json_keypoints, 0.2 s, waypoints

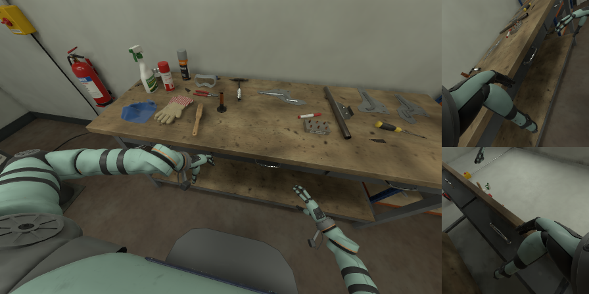R 392 -254 53, 65 45 -61, 51 34 79, 81, tips 12 -10 103, 18 88 105, 3 90 105. L 353 144 206, 0 -9 -100, -87 50 -4, 81, tips 12 11 103, 18 -89 104, 4 -90 105. Base. Head 12 48. Camera 94 17 702, 61 14 -78, 21 -98 -1
{"right": {"points": [313.6, -307.4, 127.1, 366.0, -271.1, 13.7, 417.3, -236.5, 93.1], "thumb": [12.3, -10.1, 102.9], "index": [17.9, 88.0, 104.6], "middle": [3.2, 89.9, 105.2]}, "left": {"points": [352.6, 154.5, 325.4, 309.0, 169.1, 203.7, 396.2, 119.1, 208.0], "thumb": [12.5, 10.8, 103.1], "index": [17.8, -89.2, 104.2], "middle": [3.7, -89.6, 105.5]}, "base": [0.0, 0.0, 0.000], "head": [0.211, 0.839]}

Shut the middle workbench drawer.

{"done": true}
